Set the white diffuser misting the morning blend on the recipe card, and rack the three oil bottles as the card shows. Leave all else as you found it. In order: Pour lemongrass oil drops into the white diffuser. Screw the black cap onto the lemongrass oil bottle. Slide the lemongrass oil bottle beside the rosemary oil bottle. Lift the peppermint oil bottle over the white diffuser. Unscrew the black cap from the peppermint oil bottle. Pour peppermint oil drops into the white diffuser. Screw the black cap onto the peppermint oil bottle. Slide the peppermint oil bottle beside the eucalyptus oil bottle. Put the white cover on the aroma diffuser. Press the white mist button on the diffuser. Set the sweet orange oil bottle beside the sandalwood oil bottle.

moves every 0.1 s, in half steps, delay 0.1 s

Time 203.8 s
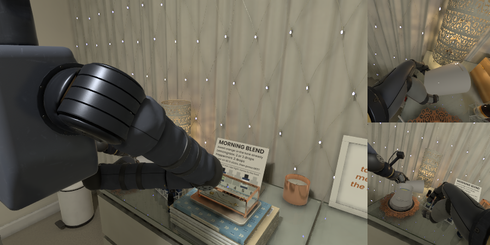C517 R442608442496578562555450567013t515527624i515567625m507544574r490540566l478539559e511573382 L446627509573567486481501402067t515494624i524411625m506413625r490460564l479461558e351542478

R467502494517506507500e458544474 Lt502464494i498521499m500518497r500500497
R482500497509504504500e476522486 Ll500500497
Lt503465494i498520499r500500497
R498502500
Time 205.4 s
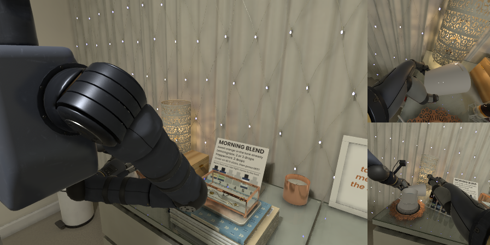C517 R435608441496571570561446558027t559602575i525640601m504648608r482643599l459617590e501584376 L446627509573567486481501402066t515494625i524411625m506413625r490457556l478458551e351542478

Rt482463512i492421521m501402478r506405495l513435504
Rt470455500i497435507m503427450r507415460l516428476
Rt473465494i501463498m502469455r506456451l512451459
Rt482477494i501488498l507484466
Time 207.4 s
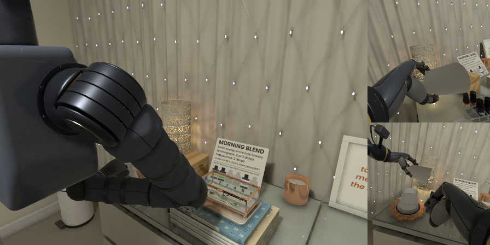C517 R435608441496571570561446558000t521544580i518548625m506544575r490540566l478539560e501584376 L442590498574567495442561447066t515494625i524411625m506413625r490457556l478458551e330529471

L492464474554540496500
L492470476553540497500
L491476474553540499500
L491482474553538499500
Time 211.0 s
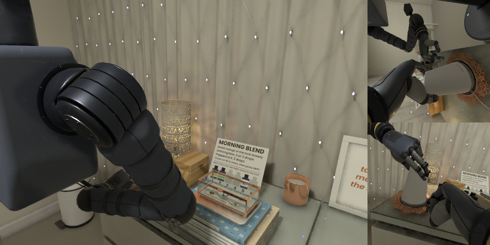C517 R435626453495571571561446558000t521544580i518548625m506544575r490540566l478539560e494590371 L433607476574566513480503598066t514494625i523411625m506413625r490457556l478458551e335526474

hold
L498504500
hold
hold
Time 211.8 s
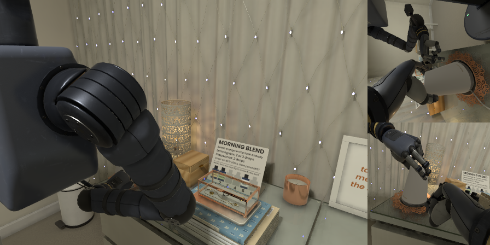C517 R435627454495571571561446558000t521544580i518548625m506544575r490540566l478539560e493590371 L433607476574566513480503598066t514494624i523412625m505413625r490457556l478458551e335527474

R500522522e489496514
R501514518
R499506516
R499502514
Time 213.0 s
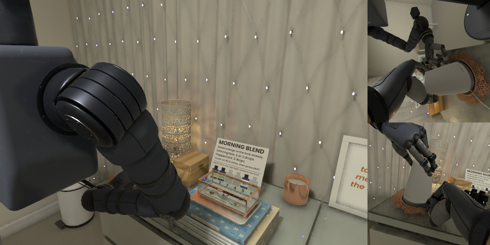C517 R434631459495571570561446558000t521544580i517548624m506544575r490540566l478539560e490590374 L433607476574566513480503598066t515494624i523412625m506414625r490457556l478458551e335526474

R504468468
R502470478i500499500e517496495
R502480488e512496502 Lt504467495i499516499m500514497
Lt503470496i499515500m500512498
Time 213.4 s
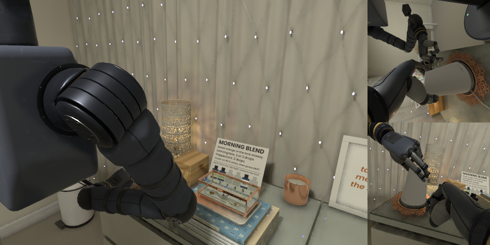C517 R435624453495571571561446558000t521544580i517549625m506544575r490540566l478539560e494590372 L433607476574566514480503598066t515494624i523412625m506414625r490457556l478458551e335526474

Lt503473497i499513500m500511499
Lt503475498i500512500m500510499
Lt503478498i500511500m500509499
R501496496 L500502498t501490500i500505500m500504499
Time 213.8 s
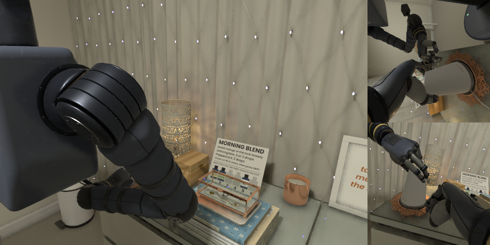C517 R435624453495571571561446558000t521544580i517548624m506544575r490540566l478539560e495590372 L433607476574566514480503598067t515494624i523412625m505414625r490457556l478458551e335527474

R504490491498498500500 L500500498t500501500i499500500m500500499
R516482480494496497500 Lt500502500i500498500m500498500
R531476473487494494500 Lt500502500i500497500m500497500
R549470466479490490500e567470488 L496494497t500503500i500496500m500496500
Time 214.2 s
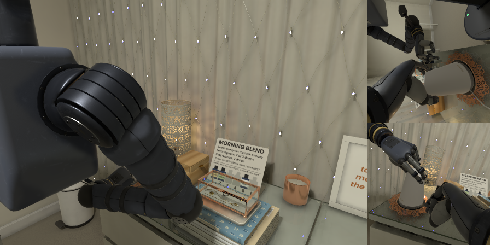C517 R437621450495573568558447561000t521544580i517548624m506544575r490540566l478539560e497589371 L433607476574566513480503598071t514497624i523410625m505412625r490457556l478458551e335527474

R568466463472486487500e586454485 L489488496t501509500i500491500m500491500r500501502l500501501
R582466462464482485500e599440479 L474478495t501516498i500487499m501484500r500502506l501502505
R588466461460480487500e602426476 L461468493t501513498m501486500r500502504l500501504
R589464459460478487500e598414473 L445458490t500506499i500493499m501491500r500503504l501502504
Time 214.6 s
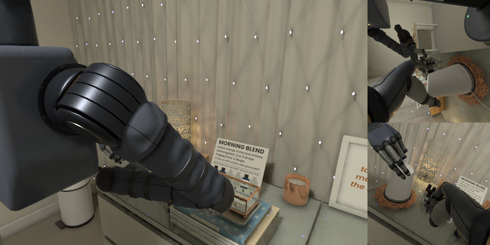C517 R451615442496585552548456576000t521544580i517548624m506544575r490540566l478539560e515580367 L430604475574566513480503598090t515506624i523401625m505403625r490458558l478459552e332525472

R589464459460476487500e593404468 L431454488r500502504l501502503
R588468461459476489500e584398462 L421454488l501501503
R586472463461478493500e571396458 L415458489
R575480467464480496500 L416466491r500500502l500500501
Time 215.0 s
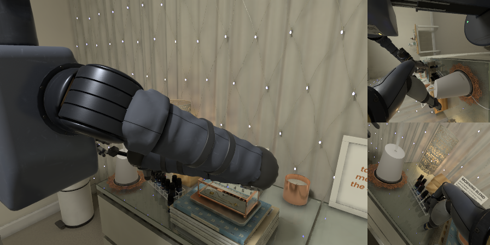C517 R473608431498598520527481594000t521544580i517548624m506544575r490540566l478539560e536559360 L413593472574566514480503598096t515513623i523394624m506394625r490461564l479462558e317522461

R560488474472484497500 L424474492l500500501
R540496483480490498500 L442480496r500499501l500500501
R524502490488494498500 L462488497r500499501
R511504496 L480494498
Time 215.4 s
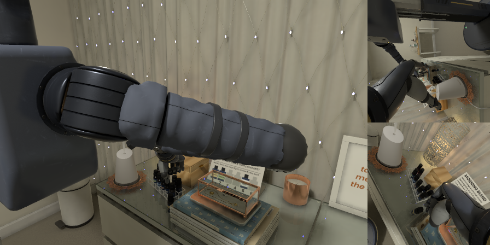C517 R484606425499600502517499599000t521544580i517548624m506544575r490540566l478539560e544544352 L398588471574566514480503598096t515513623i523394624m506394625r490460565l479461559e305523446

R504504499498500500500
R502502500 L500500500
hold
hold
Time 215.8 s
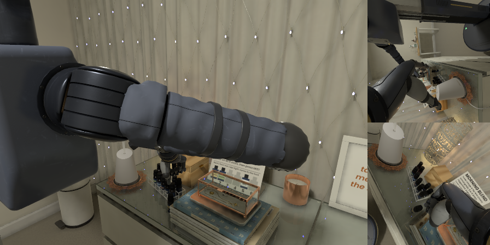C517 R485606425500600500516500599000t521544580i517548624m506544575r490540566l478539560e545543351 L396587471574566513480503598096t515513623i523394624m506394625r491460566l479461559e303523444

Rt500500504i499505501
Rt499496522i498521504
Rt496476540i497542503
Rt494452538i497546499l501500500
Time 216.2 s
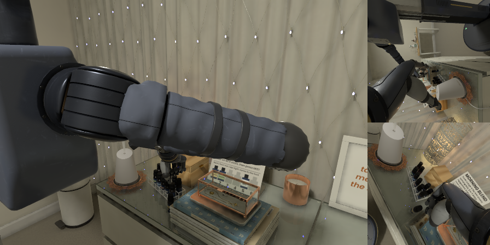C517 R485606425500600500516500599000t521543593i516560627m506544575r490540566l478539560e544543351 L396587471574566513480503598096t515512623i523394624m506394625r491460566l479461559e303523444

Rt495449521i500538495
Rt498469505
Rt500486499
Rt500494499
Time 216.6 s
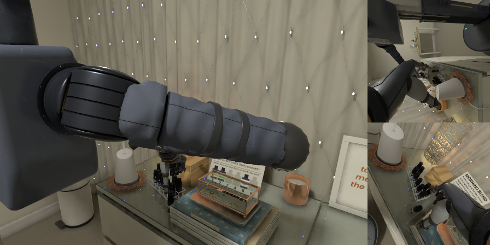C517 R485606425500600500516500599066t515493624i515605624m506544575r490540566l478539560e544543351 L396587471574566513480503598096t515512623i523394624m506394625r491460566l479461559e303523444

hold
hold
hold
hold
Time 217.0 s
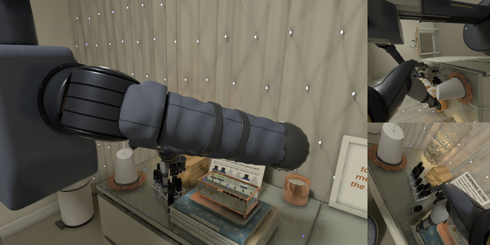C517 R485606425500600500516500599072t515488623i515606624m506544575r490540566l479539560e544543351 L396587471574566513480503598096t515513623i523394624m506394625r491460566l479461559e303523444

hold
hold
hold
hold
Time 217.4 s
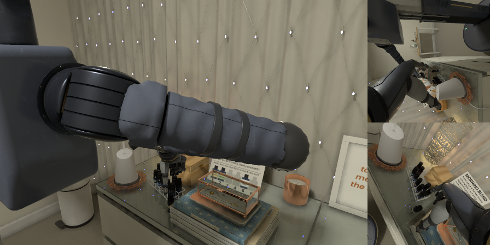C517 R485606425500600500516500599072t515488623i515606624m506544575r490540566l479539560e544543351 L396587471574566513480503598096t515513623i523394624m506394625r491460566l479461559e303523444

hold
hold
R500502500t500502501i500497501
R500504500t500508501i500490502
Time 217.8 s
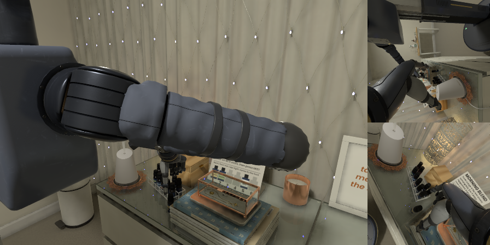C517 R485606425500600500516500599072t515488623i515606624m506544575r490540566l479539560e544543351 L396587471574566513480503598096t515513623i523394624m506394625r491460566l479461559e303523444

R500508500t500506502i500491502
R500512500t500509501i500490501
R500514500t500510500i500488500
R500518500i500489500
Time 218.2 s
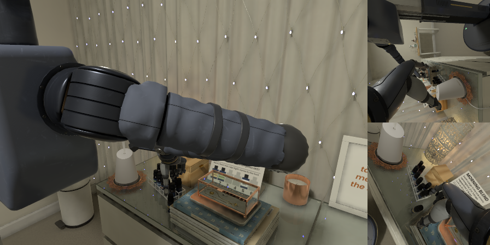C517 R485608425500600500516500599056t515497625i515594626m506544575r490540566l479539560e544544351 L396587471574566513480503598096t515513623i523394624m506394625r491460566l479461559e303523444

R500522500t500508499i500490500
R500524500t500511500i500489500
R498528500t500512500i500489500e497508504
R500530500t500511500i500494500
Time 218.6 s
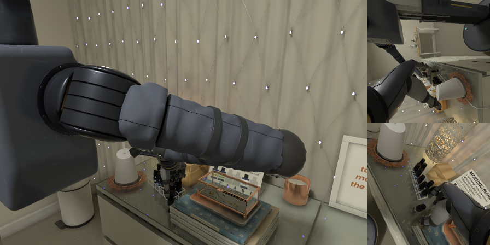C517 R485613425500600500516500599037t515509625i515579626m506544575r490540566l479539560e543547351 L396587471574566513480503598096t515513623i523394624m506394625r491460566l479461559e303523444

R500528500t500510500i500495500
R500524498500498500500t500501500i500495499m500500499l500501499
R500516500t500499500i500496500
R500510500t500504500i500495500
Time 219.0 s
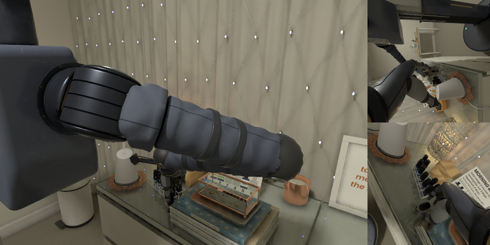C517 R485619425500600500515500599025t515518625i515572625m506544574r490540566l478539559e543549351 L396587471574566513480503598096t515513623i523394624m506394625r491460566l479461559e303523444

Rt500505500i500496500m500500501
Rt500505500i500495500m500500501l500500501
Rt500505500i500495500
Rt500505500i500495500
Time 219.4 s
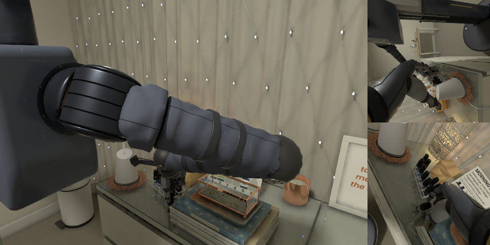C517 R485620425500600500515500599019t515522625i516568626m506543574r490540566l478539559e542550351 L396587471574566513480503598096t515512623i523394624m506394625r491460566l479461559e303523444

Rt500505500i500495500
Rt500505500i500494500
Rt500505500i500494500
Rt499505500i500494500
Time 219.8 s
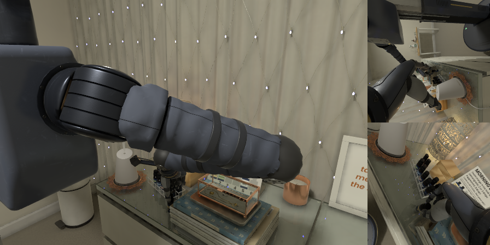C517 R485620425500600500515500599010t515528625i516562626m506543574r490540566l478539560e542550351 L396587471574566513480503598096t515512623i523394624m506394625r491460566l479461559e303523444

Rt500503499i501496499
Rt501510497i502490496m500500498r500500498l501500498
Rt502516495i503484494m500500497r500500497
R500494500t502518494i503483493l501500497
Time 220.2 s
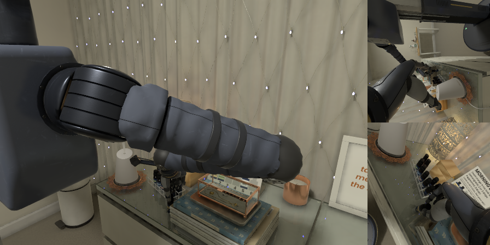C517 R485620425500600500515500599007t515529624i516559625m506544574r490540565l479539559e542550351 L396587471574566513480503598096t515512623i523394624m506394625r491460566l479461559e303523444

R500482500m500500497r500500497
R500466502t502517495m500500497r500500497l501500498
R497454506m500500497l500500498
R491444519500502500500m500500497r500500497l500500498
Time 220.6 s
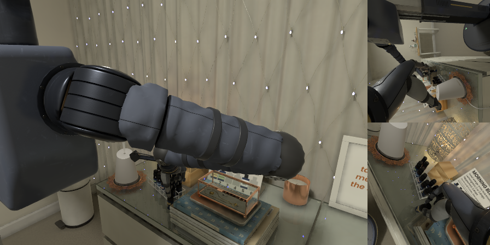C517 R485615425500600500515500599006t515530624i517559625m506544570r491540562l479540556e543548351 L396587471574566513480503598096t515513623i523394624m506394625r491460566l479461559e303523444

R484440534e500474545
R476444555500502500500m500500497r500500497l500501498e490476567
R467450571e479482582
R460458584500504500500i501484494m500500497r499501498l500501498e467488592
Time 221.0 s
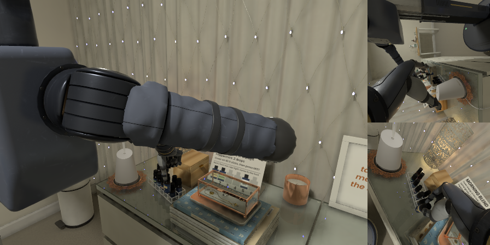C517 R481602435500600500517500599006t515530624i517559625m506544566r491540559l479540554e543543360 L397587471574566513480503598096t515512623i523394624m506394625r491460566l479461559e303523444

R457466590500504500500e459490594
R457476594500504500500t503517495m500501498l500501498e451494591
R457484594500504500500m500501498r500501499e446498584
R457496592500504500500t502515496i502485495e444502575
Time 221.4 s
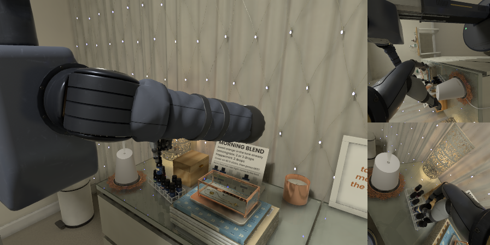C517 R471596454500600499520501598006t516531624i516559625m506544564r490541557l478541552e534541380 L396587471574566513480503598096t515512623i523394624m506394625r491460566l479461559e303523444

R460506584t501516495i503483494r500502499e443506565
R469516568502502500500e451510548
R477520551e462512532
R489520528502502498500e474512518
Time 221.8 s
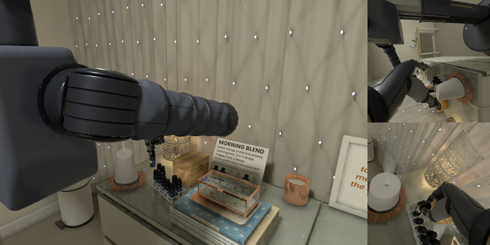C517 R463598471499600499522501598006t517531624i516559626m506545563r490542556l478542551e522542394 L396587471574566513480503598096t515512623i523394624m506394625r491460566l479461559e303523444

R496518511e489510506
R499510504t500514496i502486495
Rt499508498i501491497
Rt500506498i501492497
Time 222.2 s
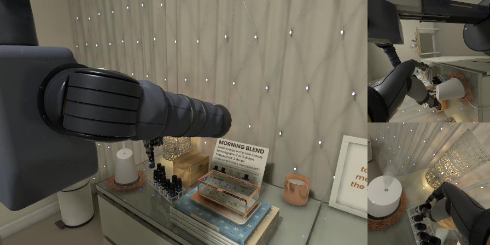C517 R462601474500600500522500597006t517531624i516559626m506545563r490543556l478542551e518544397 L396588471574566513480503598096t515512623i523394624m506394625r491460566l479461559e303523444

Rt500507498
Rm500500501
R500500498i501493498
R500504498500496498500
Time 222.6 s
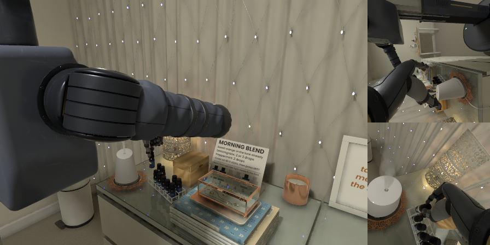C517 R462601474500600500522500597007t516529624i516559625m506545563r490543556l478542551e518544397 L396587471574566513480503598096t515512623i523394624m506394625r491460566l479461559e303523444

R498512500501492496500
R498522500501490496500
R498530500501492496500
R500528500
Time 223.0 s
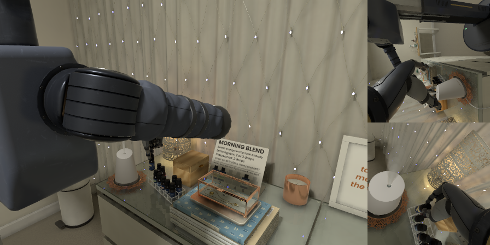C517 R462604474503600500517499599007t516530624i516559625m506545564r490543556l478542551e518545397 L396587471574566513480503598096t515512623i523394624m506394625r491460566l479461559e303523444

R498522500
R500510500
hold
hold
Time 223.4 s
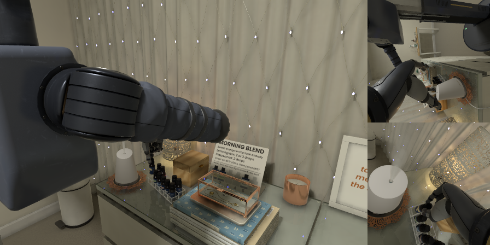C517 R462608474503600500516499599007t516530624i516559625m506545564r490543556l478542551e517547397 L396587471574566513480503598096t515512623i523394624m506394625r491460566l479461559e303523444

R500502498
R500506498502500498500
R498510500
R498512500500498498500
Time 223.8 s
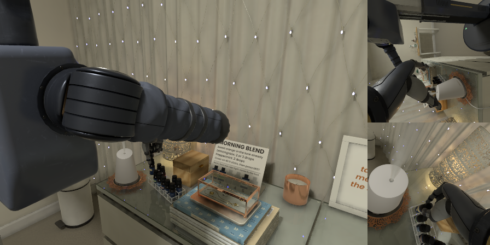C517 R462609474504600501516498599007t516530624i516559625m506545564r490543556l478542551e517548396 L396587471574566513480503598096t515512623i523394624m506394625r491460566l479461559e303523444

R500512500
R500510498500500498500
R500510498
R500510500e498500502
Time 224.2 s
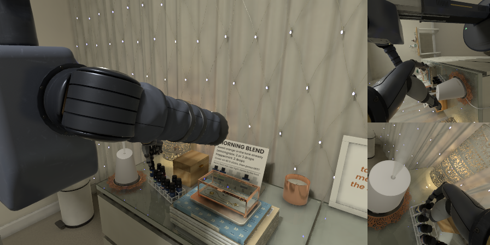C517 R462612474505600501515498599007t516530624i516559625m506545564r490543556l478542551e516549396 L396587471574566513480503598096t515512623i523394624m506394625r491460566l479461559e303523444

R500512500e498500502
R500510500
R500510500
R500510500
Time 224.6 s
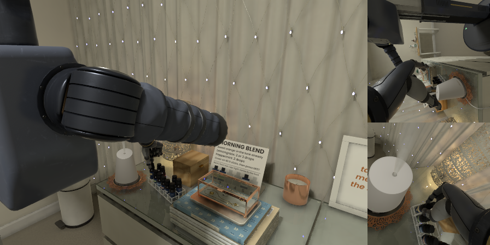C517 R462614474505600501515498599007t516530624i516559625m506545564r490543556l478542551e516550397 L396587471574566513480503598096t515512623i523394624m506394625r491460566l479461559e303523444

R500512498
R500512498
R500510500
R500510500
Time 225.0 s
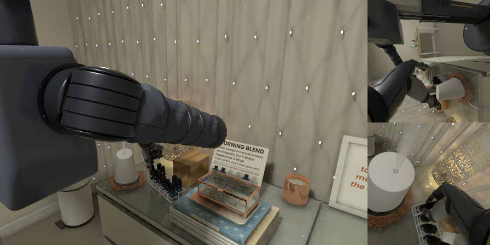C517 R462617474505600501516498599007t516530624i516559625m506545564r490543556l478542551e515551396 L396587471574566513480503598096t515512623i523394624m506394625r491460566l479461559e303523444

R500510500
R500512500
R500510500
R500510500
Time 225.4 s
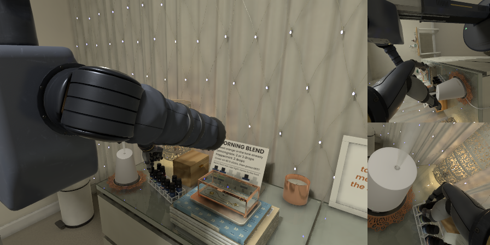C517 R462619474505600502515498599007t516530624i516559625m506545564r490543556l478542551e514552396 L396587471574566513480503598096t515512623i523394624m506394625r491460566l479461559e303523444

R500510498t500509498i502490497
R500498500t500511497i502488496
R500498498i502487496m500500499
Rt500511497
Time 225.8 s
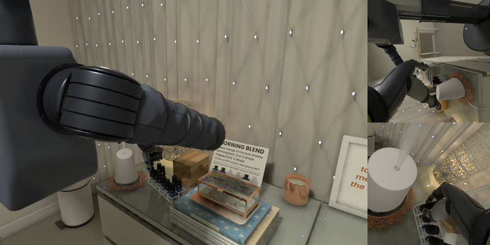C517 R462619475505600501515498599006t515530624i516559625m506545564r490543556l478542551e514553396 L396587471574566513480503598096t515512623i523394624m506394625r491460566l479461559e303523444

Ri502488496
hold
hold
R502502500t500508498i501492497
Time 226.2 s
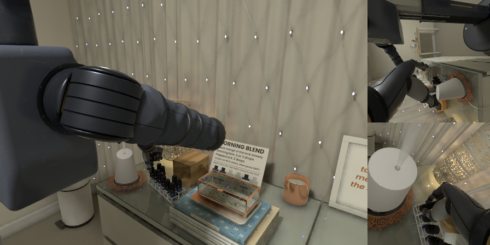C517 R462619474505600501515498599006t515530624i516559626m506545563r490543556l478542551e514553396 L396587471574566513480503598096t515512623i523394624m506394625r491460566l479461559e303523444

Rt500505499i500495498
Rt500502500i500498500
Rt500499500i500501500
Rt500498500i500502500
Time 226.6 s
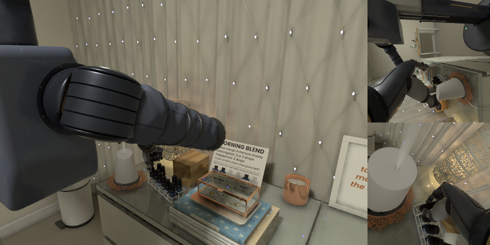C517 R462619474505600501515498599008t515529624i516560626m506545563r490543556l478542551e514553396 L396587471574566513480503598096t515512623i523394624m506394625r491460566l479461559e303523444

Rt500497500i500503500
Rt500496500i500503500
hold
Rt501500500i499504500m500500502r500498502l500499502
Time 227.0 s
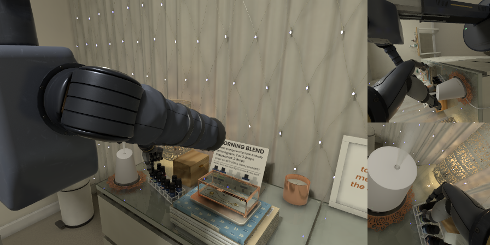C517 R462619474505600501515498599013t515526624i516563626m506545563r490543556l478542551e514553396 L396587471574566513480503598096t515512623i523394624m506394625r491460566l479461559e303523444

Rt500502500m500499507r500498506l501497503
Rm500500506r500500505l501498505
R498498500m500500503r500500503l500499503
R498492500m500498504r500500502l500500502
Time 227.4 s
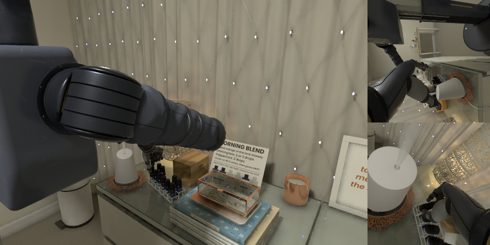C517 R462619474505600501516498599013t515527624i515567626m506544568r490541561l479539555e514553396 L396587471574566513480503598096t515512623i523394624m506394625r491460566l479461559e303523444

R500484500m500498504r500500502l500500502
R502472498r500500502
R500466498m500500502r500500502
R500470500m500501502r500500502l500500502
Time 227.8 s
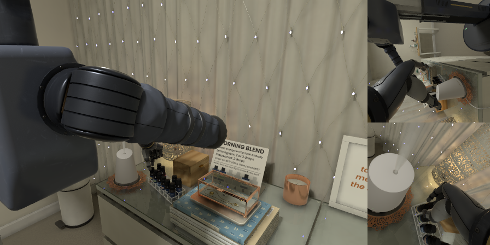C517 R462615474505600501516498599012t515527624i515567626m506542572r490541563l478539557e515551396 L396587471574566513480503598096t515512623i523394624m506394625r491460566l479461559e303523444

R501474496502500500500t500497500i500503500
R499470486506500501500r500500502
R497460469510500502500t500496500i500503500m500501501r500499501l501500501e528486483
R496454444515500505500t500491500i500508500e541490467
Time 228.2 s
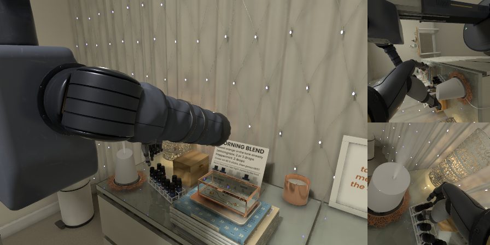C517 R461608472505600505516495599016t515525624i515569626m506543574r490541566l478539559e517549395 L396588471574566513480503598096t515512623i523394624m506394625r491460566l479461559e303523444

R495454424523500506500t500496500i500503500e548502450
R490458407530498505500t500490500i500510500
R488462396531498506500t500498500i500502500
R489466392533498508500t500490500i500510500e536532425
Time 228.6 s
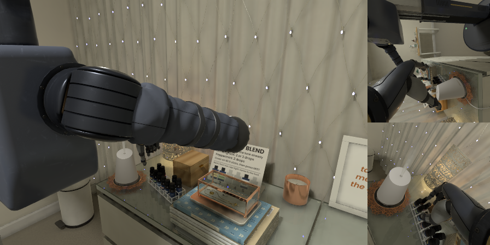C517 R460599458502598521515479597026t515518624i515575626m507544574r490540566l479539559e527549385 L396587471574566513480503598096t515512623i523394624m506394625r491460566l479461559e303523444

R488470396535500508500t500489500i500511500e528536426
R486476408533500508500i500510499e517540430
R486486422531498508500e507538436
R488496445524498504500
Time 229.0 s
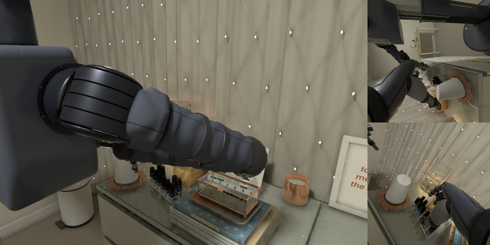C517 R457591435495588548517454587045t514506625i515588626m507544574r490540566l479539559e533557369 L396587471574566513480503598096t515512623i523394624m506394625r491460566l479461559e303523444

R490502468516500503500i500501500
R494504487
hold
hold
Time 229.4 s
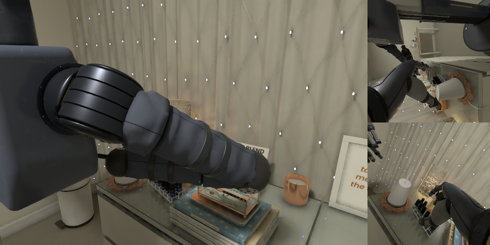C517 R455591429494583556518446582047t515505624i515589625m507544574r490540566l479539559e533562362 L396587471574566513480503598096t515512623i523394624m506394625r491460566l479461559e303523444

hold
R500500498
hold
hold
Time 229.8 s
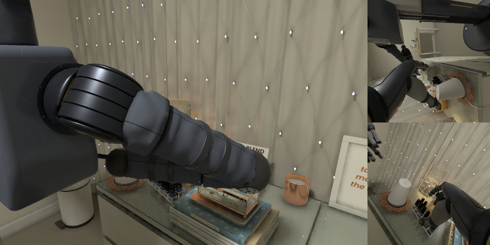C517 R455591429493583556518446582047t515505624i515589625m507544574r490540566l479539559e533562362 L396587471574566513480503598096t515512623i523394624m506394625r491460566l479461559e303523444

hold
hold
hold
hold
